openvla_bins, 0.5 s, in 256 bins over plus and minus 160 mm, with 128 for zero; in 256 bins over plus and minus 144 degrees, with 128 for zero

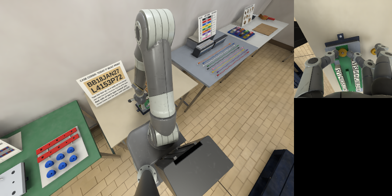R -53 63 902, 0 53 85, -38 -79 49, 23, tips 0 -25 175, 30 102 173, 0 21 178, -30 95 176. Base. Camera 872, 0 -53 -85

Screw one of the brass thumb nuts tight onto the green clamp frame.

128 128 128 128 136 142 13 128 127 128 128 125 130 128 130 128 128 128 128 128 128 128
